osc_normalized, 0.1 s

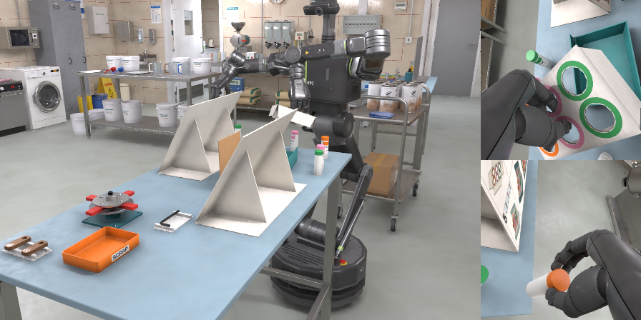R 387 -327 1042, 0 0 -100, 98 -18 0, 23, tips 16 28 124, 24 65 125, 7 66 125, -10 43 56, -22 42 51. L 424 97 1053, -24 -23 -94, -62 -71 33, 0, tips 15 -42 123, 16 -54 125, 7 -44 65, -10 -43 57, -22 -41 53. Base. Camera 1825 1023 1380, -72 -62 -30, -65 76 -1

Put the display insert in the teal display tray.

[0.000, 0.000, 0.000, 0.000, 0.000, 0.000, 0.83, 0.000, 0.000, 0.000, 0.000, 0.000, 0.000, 0.000, 0.000, 0.000, 0.000, 0.000, 0.000, 0.000, 0.000, 0.000, 0.010, 0.006, 0.001, -0.009, 0.012, 0.028, 1.00, 0.000, 0.000, 0.000, 0.000, 0.000, 0.000, 0.000, 0.000, 0.000, 0.000, 0.000, 0.000, 0.000, 0.000, 0.000, 0.000, 0.000, 0.000]
